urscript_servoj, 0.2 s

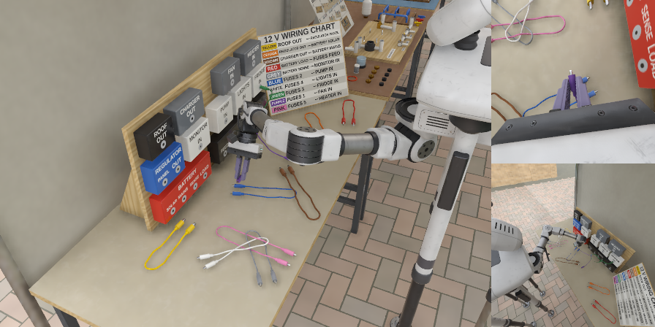R joints -53 104 103 100 98 98 41, 748 149 88, -3 50 -87, 100 5 0, 12. Torso joints 657. Base. Camera 145 1166 1051, 39 -69 -61, -88 -46 -4
servoj([-0.9223, 1.8122, 1.7911, 1.7531, 1.7141, 1.7091, 0.7231])
rq_move(226)
set_torso([0.657])
set_base([0.000, 0.000, 0.0000])

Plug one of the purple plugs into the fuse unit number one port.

servoj([-0.8620, 1.7979, 1.7990, 1.7333, 1.7094, 1.7180, 0.6874])
rq_move(254)
